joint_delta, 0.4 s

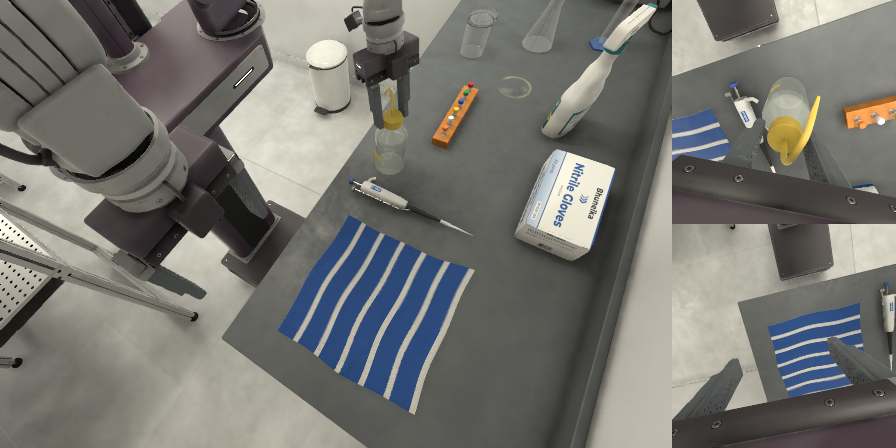R joints 5 17 99 0 65 -5, 418 -217 325, 0 0 -100, 0 100 0, 110. L joints 9 32 121 23 19 -60, 430 209 163, 18 -10 -98, 50 87 0, 50. Torso joints 835. Camera 642 -250 661, -32 33 -89, 85 52 -11

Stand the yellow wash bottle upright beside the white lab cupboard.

R500501498500501500500 L500502498499501501518
